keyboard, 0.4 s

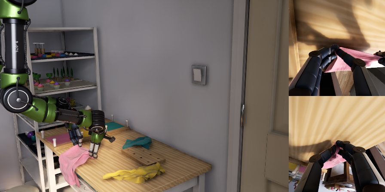R -256 563 1292, -24 95 19, -20 14 -97, 0, tips 0 -4 146, 12 6 147, -12 3 148. L -363 565 1433, 26 95 -15, 67 -29 -69, 0, tips 0 6 146, 12 -5 147, -12 -5 147. Base. Camera 1383, -1 21 98, 100 3 0

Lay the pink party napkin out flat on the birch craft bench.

R> d25 f1 w19 i1 e1 l3 L> d27 w20 i1 e1 j1
